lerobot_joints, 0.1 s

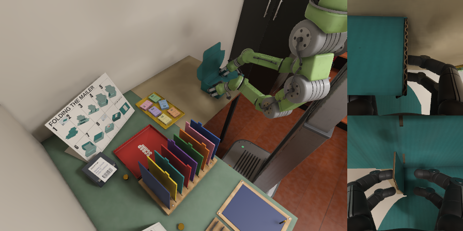R joints 0 -28 43 70 12 -57 -69, 529 -209 830, 58 -4 -81, 7 100 0, 30, tips 18 -24 131, 18 23 131, -18 23 131, -18 -24 131. L joints -37 -25 34 69 -25 -48 -24, 492 17 817, 74 -5 -67, 7 100 0, 7, tips 19 7 126, 18 -15 128, -18 -14 128, -18 7 128. Torso joints 813. Base. Camera 61 930 1680, 42 -50 -76, -76 -64 0
{"right_j1.pos": 0.0, "right_j2.pos": -27.6, "right_j3.pos": 42.7, "right_j4.pos": 69.8, "right_j5.pos": 12.0, "right_j6.pos": -57.4, "right_j7.pos": -69.1, "right_grip.pos": 24, "right_thumb_x.pos": 18.0, "right_thumb_y.pos": -23.5, "right_thumb_z.pos": 130.6, "right_index_x.pos": 18.4, "right_index_y.pos": 22.8, "right_index_z.pos": 130.6, "right_middle_x.pos": -18.4, "right_middle_y.pos": 22.6, "right_middle_z.pos": 130.6, "right_ring_x.pos": -18.4, "right_ring_y.pos": -23.9, "right_ring_z.pos": 130.8, "left_j1.pos": -36.6, "left_j2.pos": -24.7, "left_j3.pos": 33.6, "left_j4.pos": 68.9, "left_j5.pos": -24.9, "left_j6.pos": -48.2, "left_j7.pos": -24.1, "left_grip.pos": 5, "left_thumb_x.pos": 18.5, "left_thumb_y.pos": 7.4, "left_thumb_z.pos": 126.1, "left_index_x.pos": 18.4, "left_index_y.pos": -15.1, "left_index_z.pos": 128.2, "left_middle_x.pos": -18.4, "left_middle_y.pos": -13.5, "left_middle_z.pos": 127.8, "left_ring_x.pos": -18.4, "left_ring_y.pos": 7.4, "left_ring_z.pos": 128.1, "t1.pos": 813.2, "forward.pos": 0.0, "left.pos": 0.0, "turn_left.pos": 0.0}

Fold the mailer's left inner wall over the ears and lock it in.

{"right_j1.pos": -0.1, "right_j2.pos": -28.7, "right_j3.pos": 44.0, "right_j4.pos": 71.0, "right_j5.pos": 12.5, "right_j6.pos": -59.3, "right_j7.pos": -68.5, "right_grip.pos": 24, "right_thumb_x.pos": 18.1, "right_thumb_y.pos": -23.4, "right_thumb_z.pos": 130.6, "right_index_x.pos": 18.4, "right_index_y.pos": 22.9, "right_index_z.pos": 130.5, "right_middle_x.pos": -18.4, "right_middle_y.pos": 22.9, "right_middle_z.pos": 130.8, "right_ring_x.pos": -18.4, "right_ring_y.pos": -23.5, "right_ring_z.pos": 130.7, "left_j1.pos": -36.7, "left_j2.pos": -24.7, "left_j3.pos": 33.5, "left_j4.pos": 68.9, "left_j5.pos": -25.1, "left_j6.pos": -48.1, "left_j7.pos": -23.9, "left_grip.pos": 2, "left_thumb_x.pos": 18.2, "left_thumb_y.pos": 4.4, "left_thumb_z.pos": 123.6, "left_index_x.pos": 18.4, "left_index_y.pos": -14.1, "left_index_z.pos": 127.2, "left_middle_x.pos": -18.4, "left_middle_y.pos": 2.6, "left_middle_z.pos": 118.7, "left_ring_x.pos": -18.4, "left_ring_y.pos": -8.6, "left_ring_z.pos": 114.2, "t1.pos": 813.3, "forward.pos": 0.1, "left.pos": 0.1, "turn_left.pos": 0.0}
